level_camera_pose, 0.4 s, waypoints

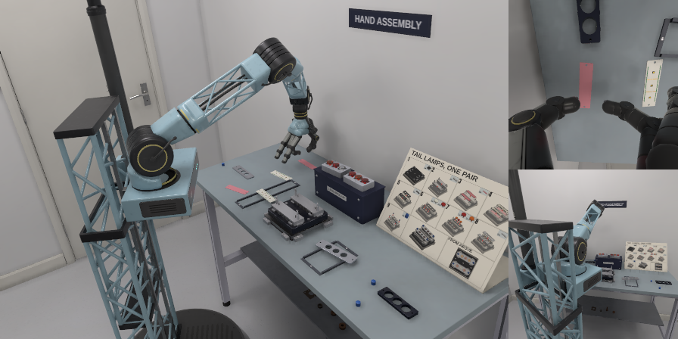R 140 870 1819, 1 100 1, -86 1 -50, 35, tips 0 -34 160, 30 123 158, 0 25 158, -30 123 158. Base. Camera 936, -5 46 89, 99 10 0
R535717705501600501414501450035t500500500i500500500m500500500r500500500 B500500500

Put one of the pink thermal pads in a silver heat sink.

R535717705501600501414501450036t500503498i500502499m500504502r500501499
